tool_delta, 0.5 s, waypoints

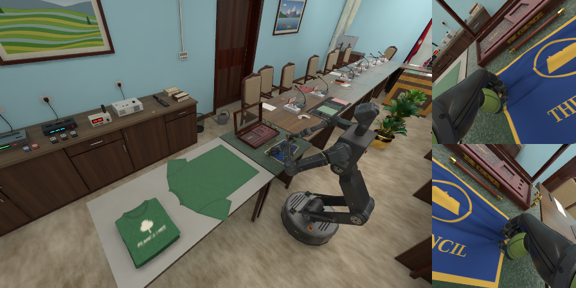R 835 1134 1498, 0 100 1, -66 -1 75, 16, tips 17 40 119, 21 67 123, 4 74 123, -12 76 121, -27 79 110. L 598 1134 1288, 0 100 1, 66 1 -75, 3, tips 17 -48 116, 20 -61 122, 4 -70 123, -13 -73 122, -28 -75 110. Base. Camera 1147, 2 62 79, 100 -4 0

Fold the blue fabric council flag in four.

R500499500500500500525t499480505i500507502m500501502r500499500l500498500 L500502501500500500538t498525508i501486503m499490503r500500500l500498499 B500500500
